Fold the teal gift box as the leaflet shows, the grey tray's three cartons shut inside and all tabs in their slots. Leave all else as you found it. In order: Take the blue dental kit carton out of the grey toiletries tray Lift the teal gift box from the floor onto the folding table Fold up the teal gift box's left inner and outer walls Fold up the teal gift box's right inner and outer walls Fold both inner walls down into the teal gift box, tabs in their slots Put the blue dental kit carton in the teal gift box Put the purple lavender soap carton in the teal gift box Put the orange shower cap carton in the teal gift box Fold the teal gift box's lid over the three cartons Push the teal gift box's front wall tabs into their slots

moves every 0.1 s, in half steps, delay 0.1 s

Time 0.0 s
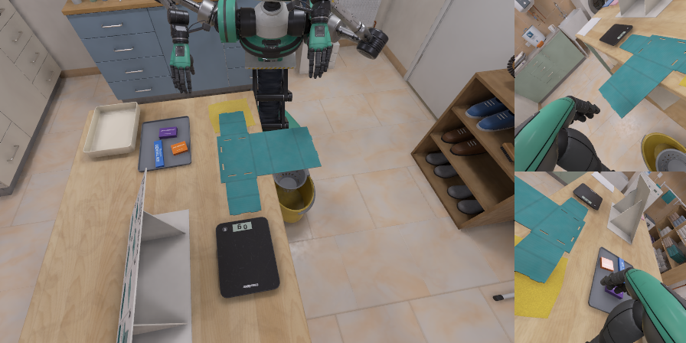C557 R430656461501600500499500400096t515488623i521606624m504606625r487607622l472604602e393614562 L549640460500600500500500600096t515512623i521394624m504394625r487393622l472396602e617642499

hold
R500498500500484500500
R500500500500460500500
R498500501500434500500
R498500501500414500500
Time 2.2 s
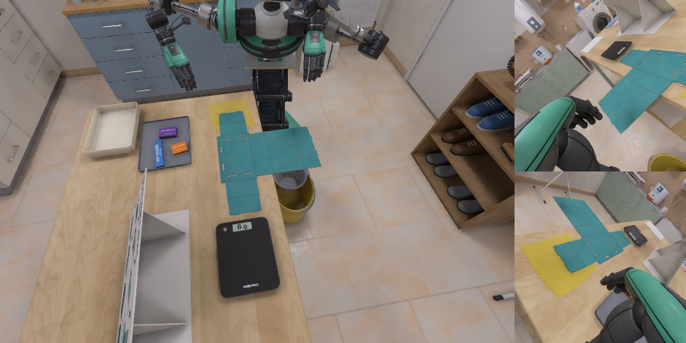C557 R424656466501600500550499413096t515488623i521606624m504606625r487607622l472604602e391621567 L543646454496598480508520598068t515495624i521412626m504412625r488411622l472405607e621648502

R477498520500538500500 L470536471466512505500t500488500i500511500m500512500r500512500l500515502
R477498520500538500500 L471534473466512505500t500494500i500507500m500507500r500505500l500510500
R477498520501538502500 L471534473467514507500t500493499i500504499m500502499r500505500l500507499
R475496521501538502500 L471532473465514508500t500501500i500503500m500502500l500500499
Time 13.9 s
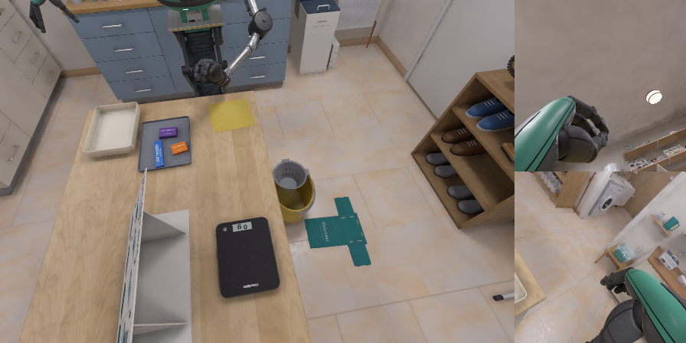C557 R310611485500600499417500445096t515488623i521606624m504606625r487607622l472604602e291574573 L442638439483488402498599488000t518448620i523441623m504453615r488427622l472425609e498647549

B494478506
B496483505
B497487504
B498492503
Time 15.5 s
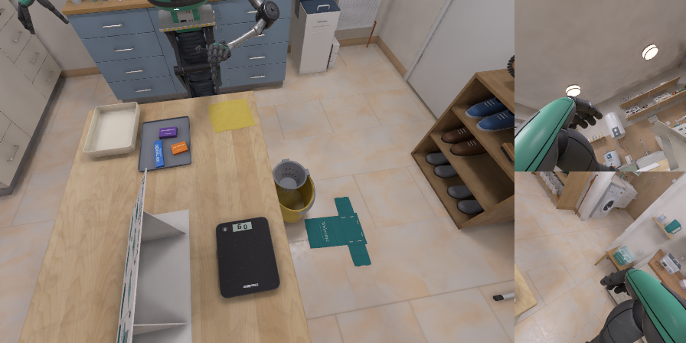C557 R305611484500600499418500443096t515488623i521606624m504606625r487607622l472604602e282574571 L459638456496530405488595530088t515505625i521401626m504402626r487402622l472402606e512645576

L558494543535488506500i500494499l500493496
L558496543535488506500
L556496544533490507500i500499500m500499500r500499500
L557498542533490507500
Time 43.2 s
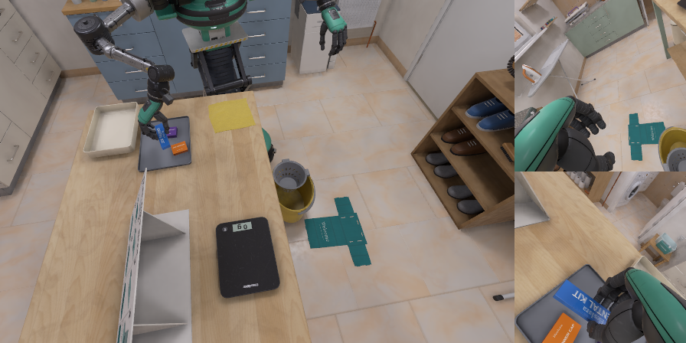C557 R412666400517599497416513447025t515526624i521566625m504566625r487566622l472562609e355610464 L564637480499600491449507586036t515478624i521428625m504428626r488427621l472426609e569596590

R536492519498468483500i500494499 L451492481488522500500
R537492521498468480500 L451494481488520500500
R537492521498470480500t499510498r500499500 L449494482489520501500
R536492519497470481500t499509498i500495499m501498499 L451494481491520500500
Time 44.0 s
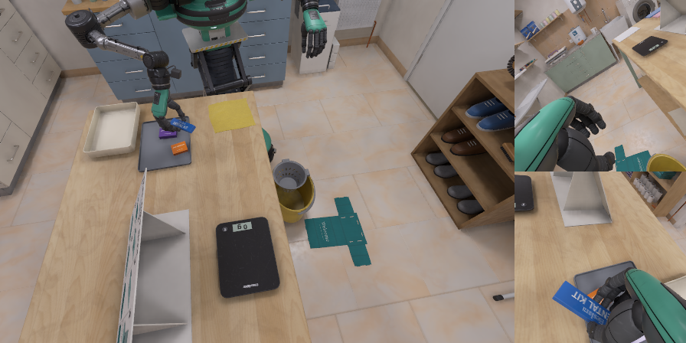C557 R428663409541591507455527415026t514525624i521566626m504566625r487566622l472562609e347609471 L543634472495597477477522595036t515478624i521428625m504428626r488427621l472426609e570600587

R535494517497470481500t500511498i499495499 L451490481489522501500
R535492517497470481500 L452492483488522500500
R535492517497468481500t500510498 L454492482490520499500
R537492518497468481500t500508498i500495499 L453492480491520500500
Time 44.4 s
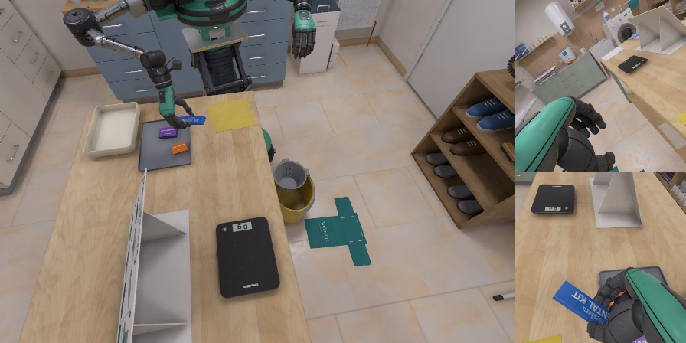C557 R437661413551584517483529406026t514525625i521566626m504566625r487566622l472562609e344608473 L531632467491595470494530595036t515478624i521428625m504428626r488427621l472426609e571605583

R540492519497468481500t500507499i500496499 L452490479489520501500
R538494520497468481500t500506499m500498500 L450492480488520500500
R538494520497468481500e498498501 L451492481488520500500
R536494519497470481500t500506499i500497499m500499500e504496495 L451492481488520500500
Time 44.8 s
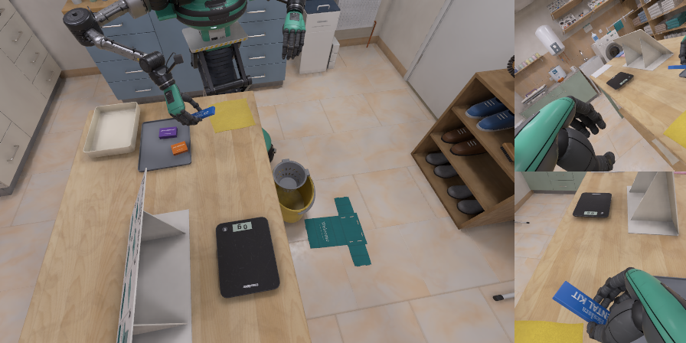C557 R445660417556578526507527404026t514525625i521566626m504566626r487566622l472562609e344609474 L521631463487593465506536593036t515478624i521428625m504428626r488427621l472426609e572611576

R535492517497470481500t500505499e506500494 L451494481490520499500
R535492517498468483500t500504499r500499500e508510493 L451494481491522500500
R536490516497468481500i500498500e510514492 L453492480489522501500
R537492518497468481500t501506499i500497500e514514488 L451494481488520500500
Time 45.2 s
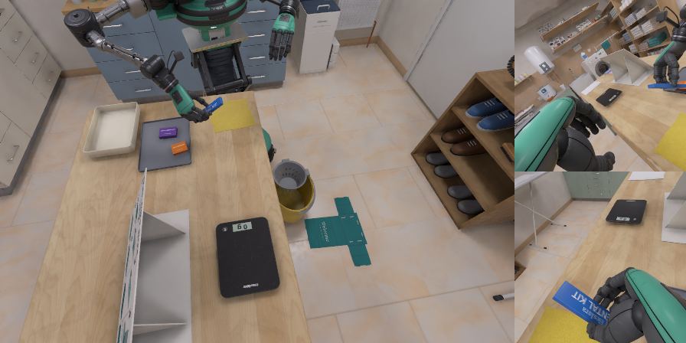C557 R453658421559572538532523408027t514524625i521566626m504566626r487566622l472562609e346610472 L510629459481590461521543588036t515479624i521428625m504428626r488427621l472426609e571617569

R540492519497470481500t501508498i500496499m500498499 L449494482488520500500e496520463
R538494520497470481500 L452494483489520501500e492520465
R537494518497468481500t500507499 L452492483489520501500e492520465
R537494518497468481500t500509499 L452492483488520500500
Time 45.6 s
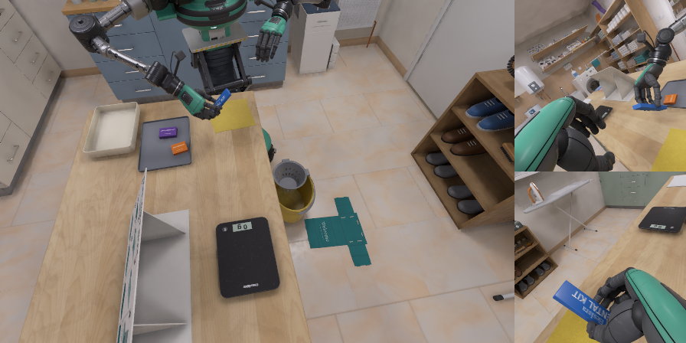C557 R461656426558565550555514418026t515525624i521566626m504566625r487566622l472562609e350614469 L500628455475587457533550580036t515479624i521428625m504428626r488427621l472426609e570622561

R541496521497468481500t501512497i500494498m500497499r501498499 L451494481490520499500
R540492519495470482500 L451492481491520500500
R537494518496470484500t500509498i500495499m500498500 L455492484489520501500
R532494517497474486500t500509498i499494499r500499500 L461494487491518500500
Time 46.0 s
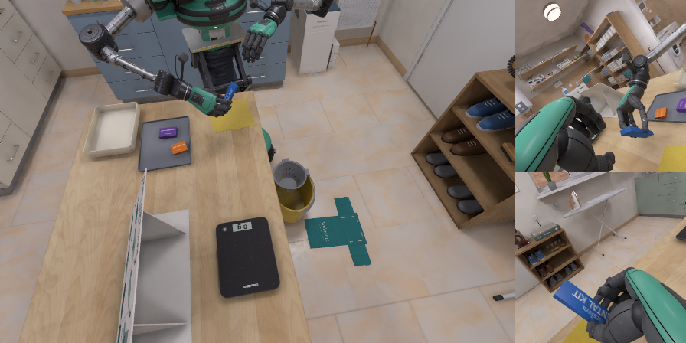C557 R469655430553559561574504432025t515526624i521566625m504566625r488565622l472562609e357620465 L489626452469584455545555570036t515479624i521428625m504428626r488427621l472426609e567626552

R527494512498480488500t500513497i499493498m500497499 L469496490493514499500
R516496507t500512497 L481496494
R505498502501496497500t500511498
R500498500t500510498i500494499
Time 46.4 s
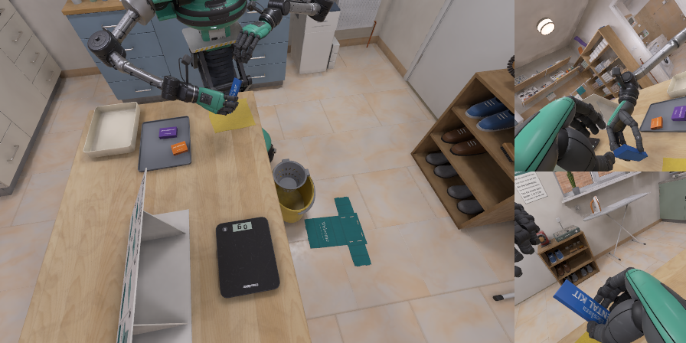C557 R473654432550557565580499440025t515526624i521566625m504566625r488566622l472562609e361623463 L485625450466582454549557566036t515479624i521428625m504428626r488427621l472426609e566627548

R498500501500500500500t500512497 L500500500
L499502498
R500500500t500510497 L495516491
Rt500509498 L493532483
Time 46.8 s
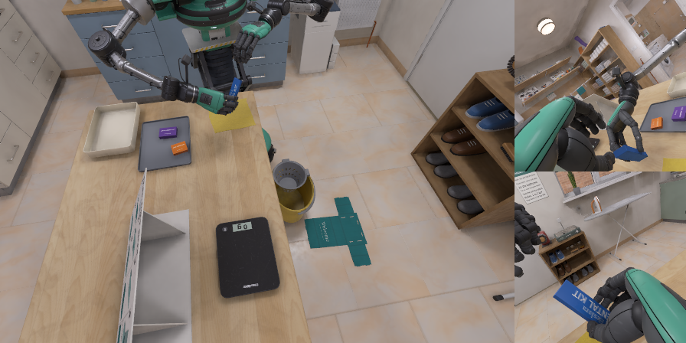C557 R473654432550557565580499440025t515526624i521566626m504566625r488566622l472562609e361623463 L484627449466582454549557566036t515479624i521428625m504428626r488427621l472426609e566628548

L489544476501502502500
Rt500511498 L487548473
L488544475501502502500
L487536480
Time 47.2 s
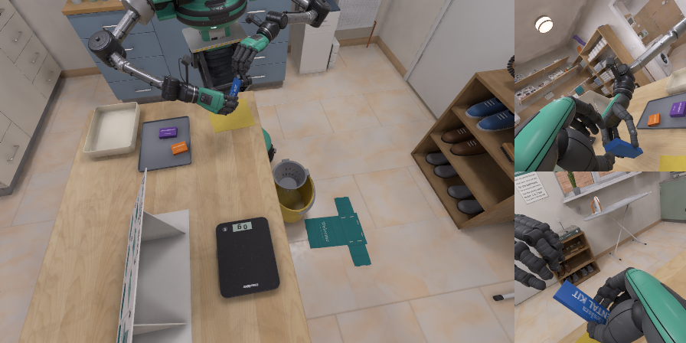C557 R473654432550557565580499440025t515526624i521566626m504566625r488566622l472562609e361623463 L482636444465582455550557566036t515479624i521428625m504428626r488427621l472426609e563633545

Rt500510497 L488528486
Rt500509498 L490522490
Ri500495498m500498499 L492516490
Rt500510498 L493514492
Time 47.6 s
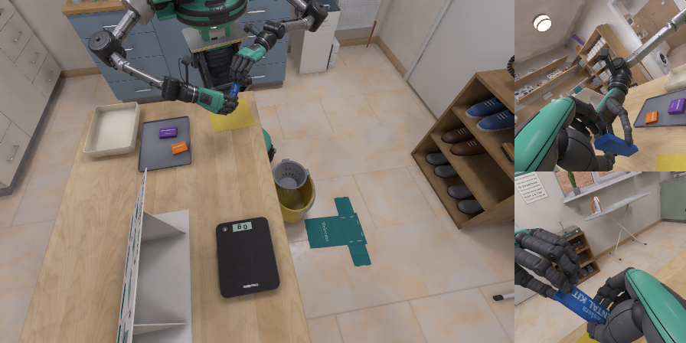C557 R473654432550557565580499440026t515525624i521566625m504566625r488566622l472562609e361623463 L479642441464582455550557565036t515479624i521428625m504428626r488427621l472426609e560636543

Rt501511498i500494499 L496510497
Rt501514496i500493498m500496499r500498499
Rt501516496i500491498
Rt501514496 L500498500
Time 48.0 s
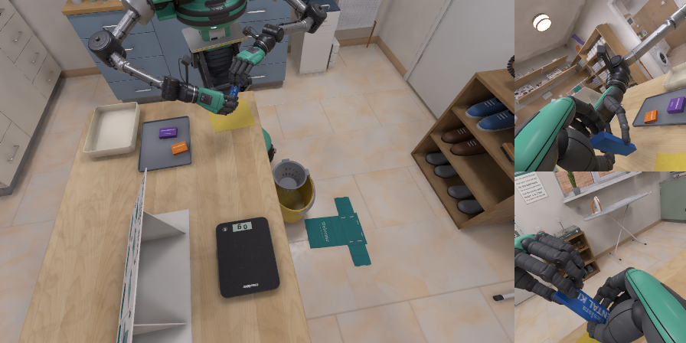C557 R473654432550557565580499440025t515526624i521566626m504566625r488566621l472562609e361623463 L479643441464582455550557566036t515479624i521428625m504428626r488427621l472426609e560636542

hold
Rt500513497i499492498r500499500
Rt500512497 L500498500
L502498499
Rm500497499
hold
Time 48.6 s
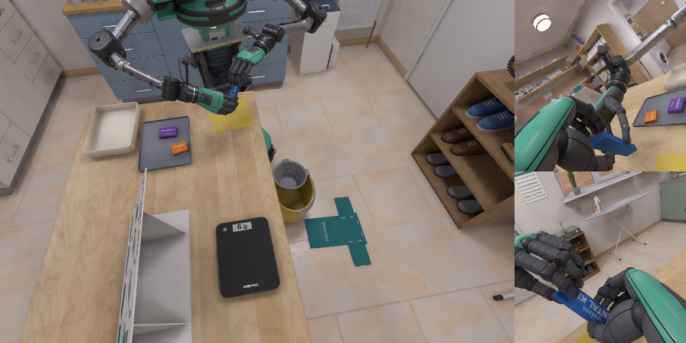C557 R473654432550557565580499440025t515526624i521566625m504566625r488566622l472562609e361623463 L479643440464582455550557566036t515479624i521428625m504428626r488427621l472426609e560636542

hold
Lt500495500i500505500m500506499r500505500l500506500
Lt500490500i500511500m500512499r500511500l500511500
Lt500489500i500512500m500512500r500512500l500512500
Lt500490500i500511500m500510500r500511500l500505500
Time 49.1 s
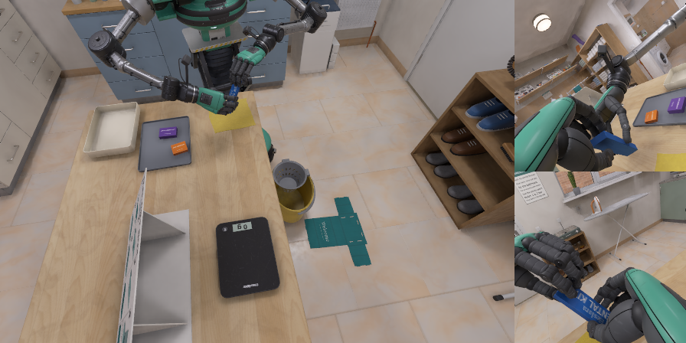C557 R473654432550557565580499440025t515526624i521566625m504566625r488566622l472562609e361623463 L479643440464582455550557566017t515470624i521437625m504438625r488437622l472436609e560636542

Lt500497500i500505500m500505500r500505500l500505500
Lt500498500i500503500r500503500
Lt500495498i500503499r500505500l500507500
Lt502483494i499509497m500504498
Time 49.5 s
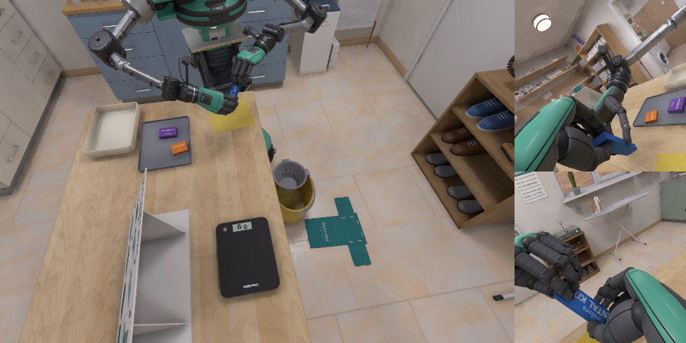C557 R473654432550557565580499440025t515526624i521566625m504566625r488566622l472562609e361623463 L479643440464582455550557566010t515467624i521442626m504442626r487444622l472441609e560636542

Lt503474489i499514494m500507496
Lm500508496
Li499515494m500509496r500502500l501502500
Lt502478491
Lt502479492
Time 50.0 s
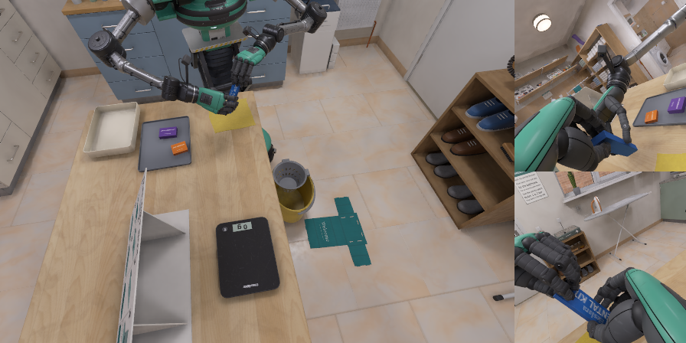C557 R473654432550557565580499440025t515526624i521566626m504566625r488566622l472562609e361623463 L479643440464582455550557565006t515464623i521442625m503442625r487448622l473446609e560636542

Lt502481493i499514495m501508497
Lt502482493i500512495m501507497
Rt500506499i500496499m500498499 Lt502485495i500511496
Rt500501500i500499500m500499500r500499500 Lt501486495i500510496m501506497
Rt500499500i500501500m500501500r500501500l500501500 Lt501487496
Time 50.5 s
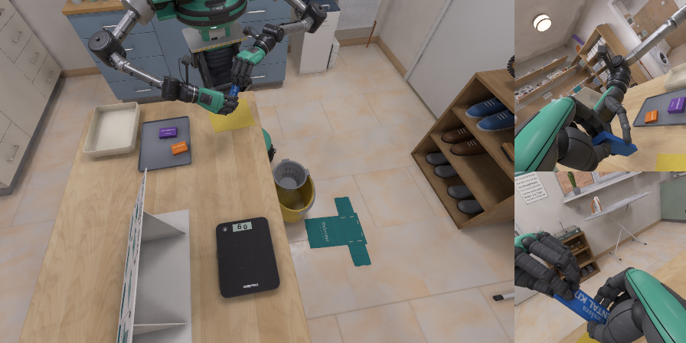C557 R473654432550557565580499440026t515525624i521567626m504566625r488566622l472562609e361623463 L479643440464582455550557565007t515465624i521443625m504442625r487449622l473446609e560636542

Rt500499500i500502500m500502500r500502500l500502500 Lt501487496i499509497m500506498
Rt500498500i500502500m500503500r500503500l500503500
Rt500498500i500503500m500503500r500504500l500504500
Rt500492500i500509500m500509500r500510500l500512500
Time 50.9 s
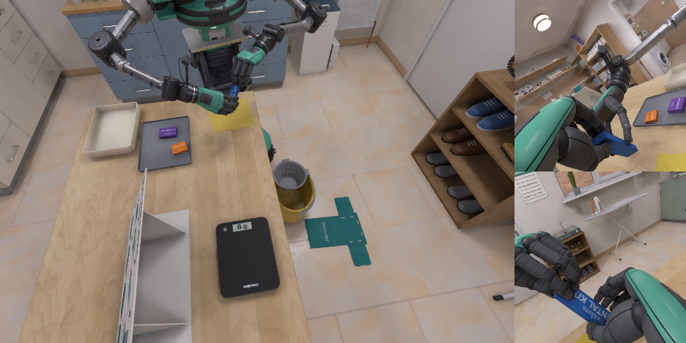C557 R473654432550557565580499440033t515522624i521570626m504570626r488570622l472566609e361623463 L479643440464582455550557566007t515465624i521443626m504443626r487449622l473446609e560636542

Rt500491500i500510500m500510500r500511500l499517500 Lt501488496i500508497m501505498
Rt500493500l501513500
Lt501489496
Rl501502500
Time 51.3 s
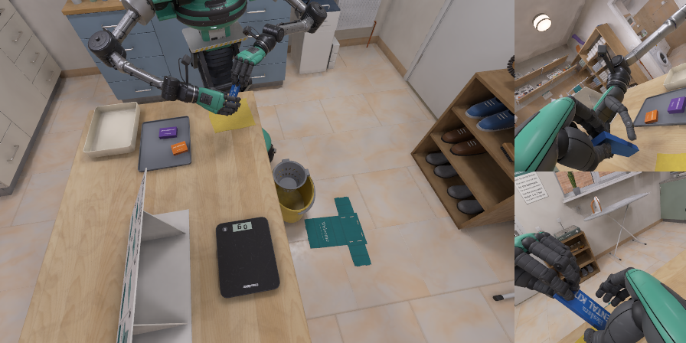C557 R473654432550557565580499440049t515514624i521579626m504579626r488579622l473581610e361623463 L479643440464582455550557566007t515465624i521443625m504443626r487449622l473446609e560636542

Lt501488496
Lt501486496i499508497m500505497
Lt501485495i499509497m500506497
R497496495
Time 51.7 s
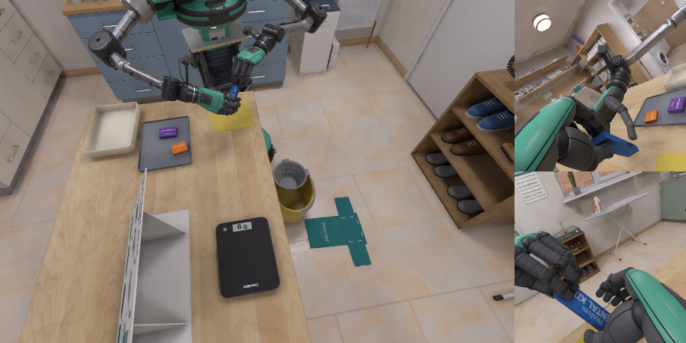C557 R473654432550557565580499440050t515514624i521579626m504579626r488580622l473582610e361623463 L479643440464582455550557566007t515465624i521443625m504443625r487449622l473446609e560636542

R491488487
R483480477498500501500
R475472471 L500498500502498499500t501487496
R466468471496500505500 L502498499504494500500
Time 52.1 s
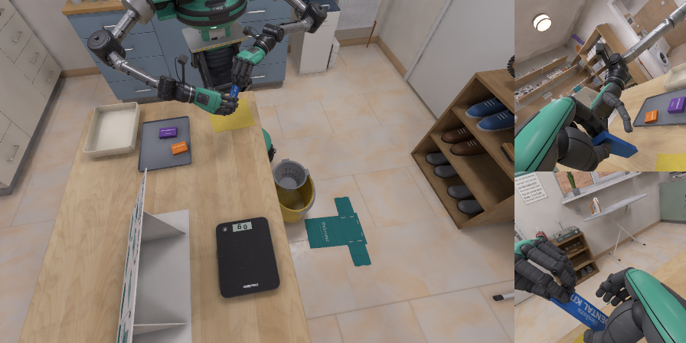C557 R470650428550557565580499440050t515514624i521579626m504579626r488580622l473582610e361622463 L479643440465582456549557566007t515465624i521443626m504443625r487449622l473446609e560636542

R458470473489498509500 L506498499508488498500
R451472481482498512500 L511498499513482495500
R447476491475498516500 L515498498519476494500
R444476499472496520500e461460519 L520498498521472493500t501488496i500508497m500505498
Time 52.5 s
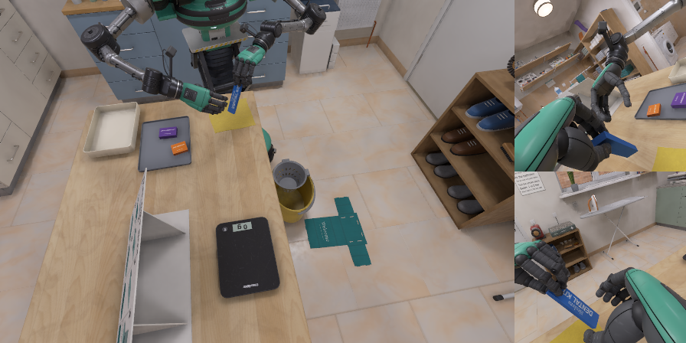C557 R458644423542572555581498441050t515514624i521579626m504579626r488580622l473582610e356616465 L482643440474588461540546579007t515465624i521443626m504443625r487449622l473446609e558637540

R444478501470496521500 L520498498521472493500
R444478501470498521500 L521498497521472493500
R445480503470498521500 L520498496522472495500
R446478502470496521500 L520498496522470495500
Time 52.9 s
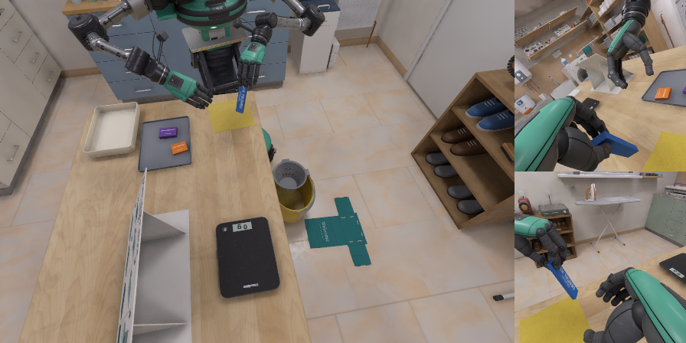C557 R445640423529588538582498443050t515514624i521579626m504579626r488580622l473582610e348609470 L487643440485595472523531592007t515465624i521443625m504443626r487449622l473446609e556636535

R445478500472496520500 L520498498523470492500
R444480499472496520500 L520498498523472492500
R445482500470496521500 L519498497521472493500
R446482502470496521500 L519500497521472493500
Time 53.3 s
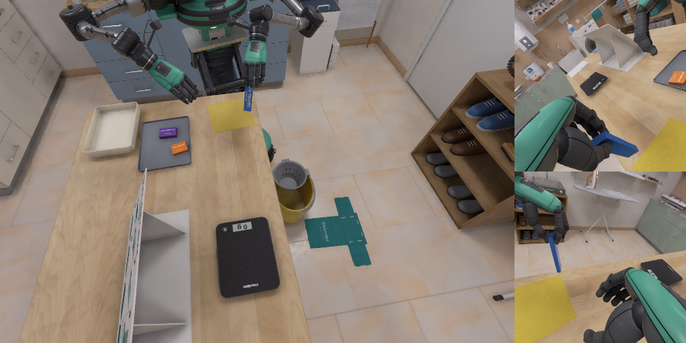C557 R434637422516596521583498445050t515514624i521579626m504579626r488580622l473582610e341604476 L491643439493598484506517598007t515465624i521443625m504443626r487449622l473446609e553633527

R446480502472498520500 L519498497523472492500
R451482502474498519500 L519498497521474493500
R460486502479498516500 L516500496518478495500
R473490501485498510500 L510500497511486496500
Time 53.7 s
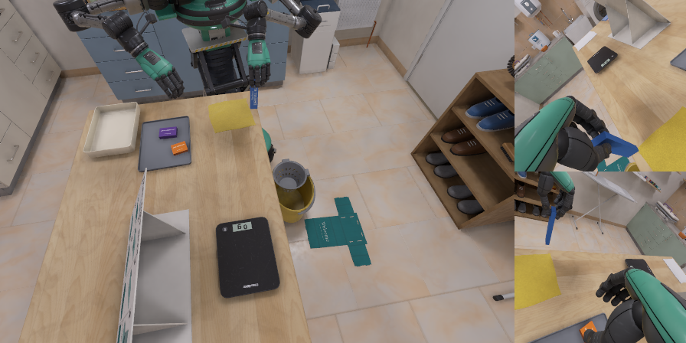C557 R424634422503600503584499446050t515514624i521579626m504579626r488580622l473582610e336600483 L496643439499600498488502599007t515465624i521443625m504443626r487449622l473446609e549630520

hold
hold
L503500501500500500500
R500500500
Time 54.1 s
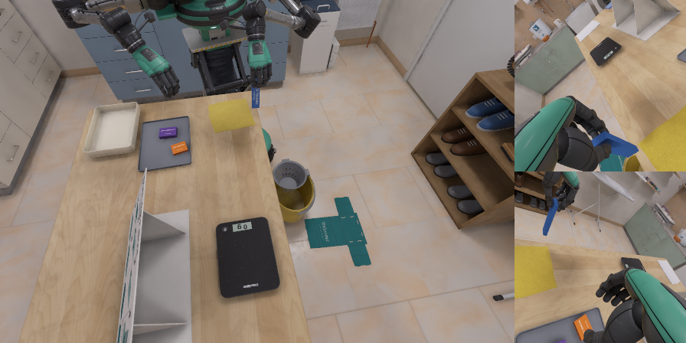C557 R422633422501600500585499447050t515514624i521579626m504579626r488580622l473582610e336600484 L496643439500600500485500599007t515465624i521443625m504443626r487449622l473446609e549629519

B500502499
B500508497
B498515494
B497523490
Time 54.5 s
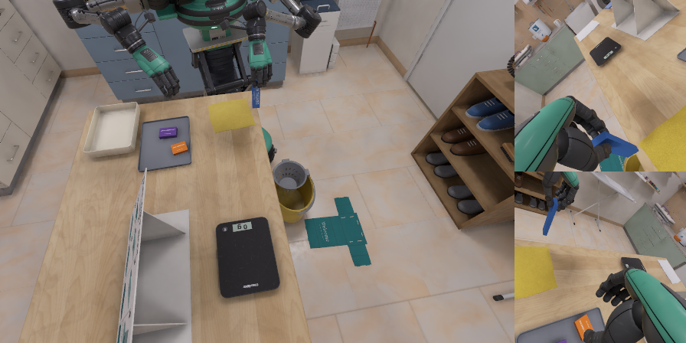C557 R424633423501600500584499446050t515514624i521579626m504579626r488580622l473582610e338600487 L498643440500600500487500599007t515465624i521443625m504443626r487449622l473446609e551629520

B496531486
L505498504 B496538483
B495544481
B495549478
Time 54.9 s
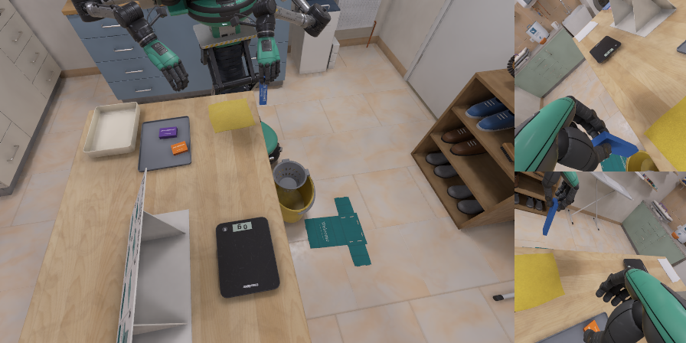C557 R431633432501600500582499442050t515514624i521579626m504579626r488580622l473582610e349600500 L506643445500600500491500600007t515465624i521443625m504443626r487449622l473446609e563629522

B494553476
B494557475
B494559474
B494559474
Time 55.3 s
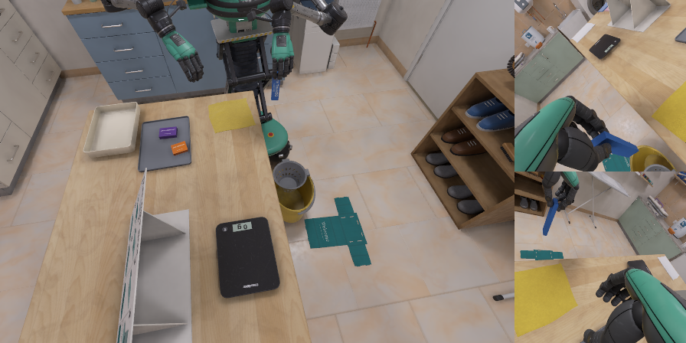C557 R444633445501600500577499436050t515514624i521579626m504579626r488580622l473582610e366600518 L519643453500600500499500600007t515465624i521443625m504443626r487449622l473446609e582629525

B494558474
B494556475
B494553476
B495549478
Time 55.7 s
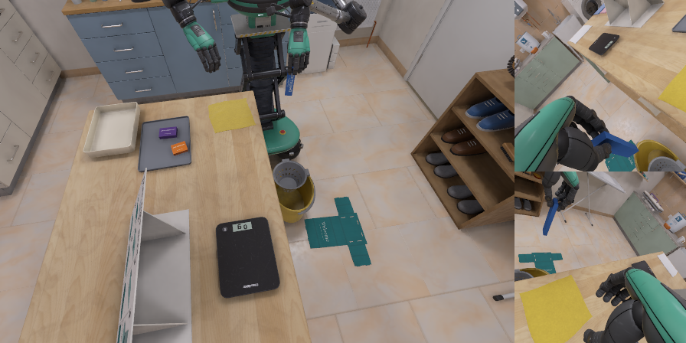C557 R457633457501600500572499431050t515514624i521579626m504579626r488580622l473582610e385600536 L534643459500600500506500600007t515465624i521443625m504443626r487449622l473446609e601629527

B495545481
B496538484
B496531486
B497524489
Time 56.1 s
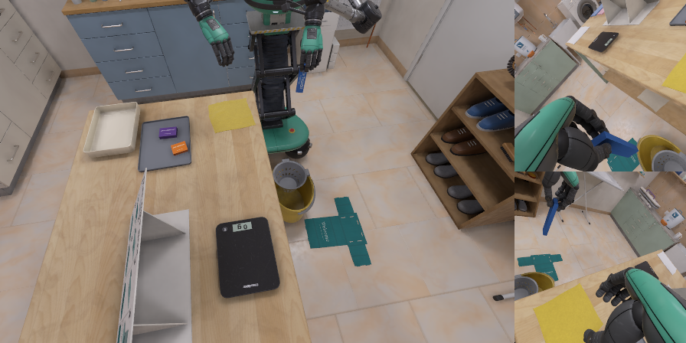C557 R468633465500600499568499427050t515514624i521579626m504579626r488580622l473582610e399600547 L544643463500600500511500599007t515465624i521443625m504443626r487449622l473446609e614629527

B498516493
B499507497
B500505497
B502512494
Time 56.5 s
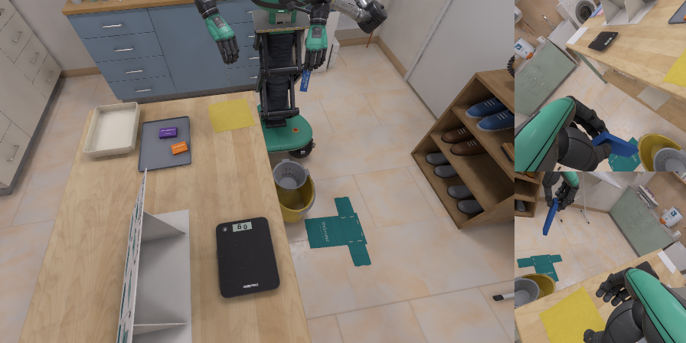C557 R470633467501600500567499426050t515514624i521579626m504579626r488580622l473582610e404600550 L546643464500600500513500599007t515465624i521443625m504443626r487449622l473446609e618629527

B503522489
B504532484
B506542480
B508550475
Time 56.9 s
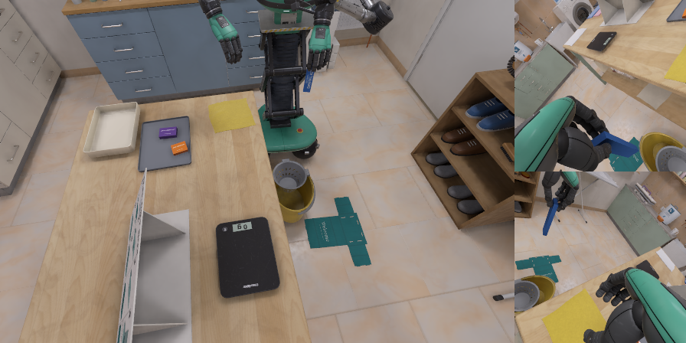C557 R477633469501600499564499423050t515514624i521579626m504579626r488580622l473582610e415600556 L553643463500600500517500599007t515465624i521443625m504443626r487449622l473446609e629629522

B508556472
B509560469
B510564468
B510566467
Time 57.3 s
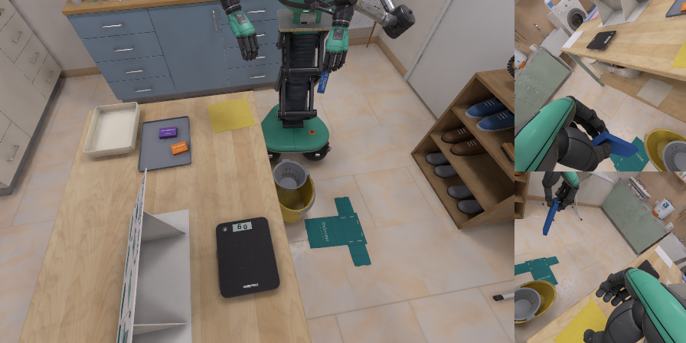C557 R493633473501600499557499418050t515514624i521579626m504579626r488580622l473582610e439600565 L568643460500600500526500597007t515465624i521443625m504443626r487449622l473446609e649629513

B510566467
B510564468
B509560470
B508555472
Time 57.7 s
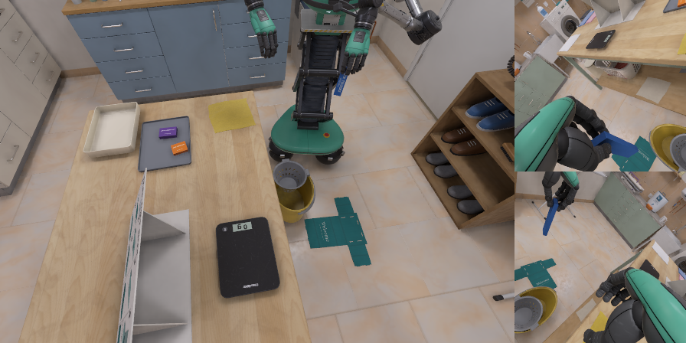C557 R511633476500600499549499413050t515514624i521579626m504579626r488580622l473582610e465600572 L585643456500600500535500594007t515465624i521443625m504443626r487449622l473446609e669629501

B507548475
B506540480
B504531485
B503521489
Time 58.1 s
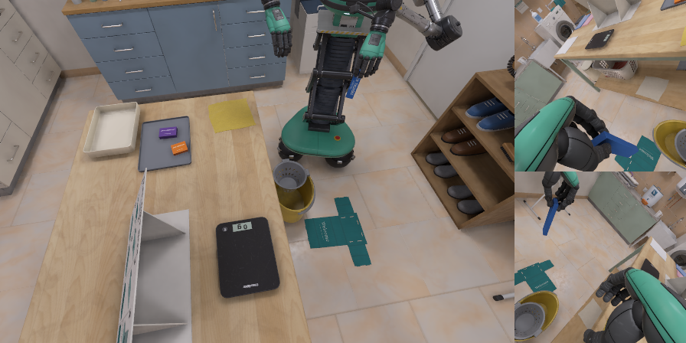C557 R524633477500600499543499410050t515514624i521579626m504579626r488580622l473582610e482600576 L595643452500600500541500591007t515465624i521443625m504443626r487449622l473446609e681629492

B501510494
hold
hold
hold
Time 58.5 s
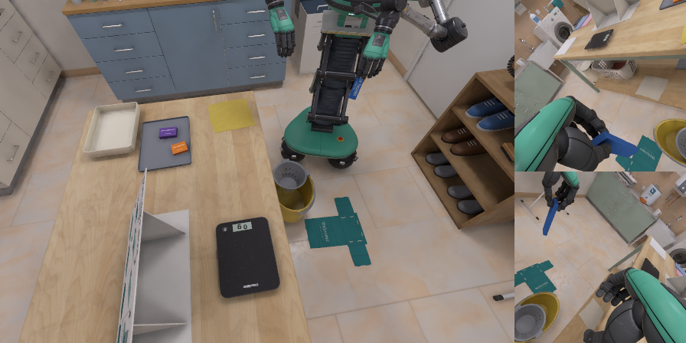C557 R523633477501600499542499409050t515514624i521579626m504579626r488580622l473582610e485600577 L595643452500600500542500591007t515465624i521443625m504443626r487449622l473446609e683629490

hold
hold
Lt501489497i499508497m500506497
hold
